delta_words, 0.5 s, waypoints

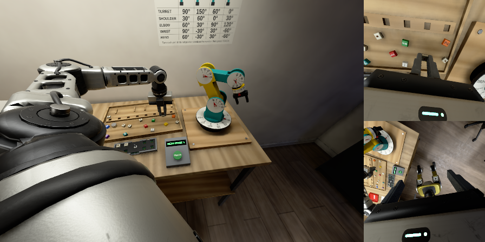R 284 -52 144, 0 100 0, 71 0 -71, 110. L -102 412 501, 0 100 1, 100 0 6, 14. Base. Head 45 43. Camera 484, 0 68 73, 100 0 0

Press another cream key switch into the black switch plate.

R right 0 L left 58 up 2 near 119 ccw 6 close 6 B500500500
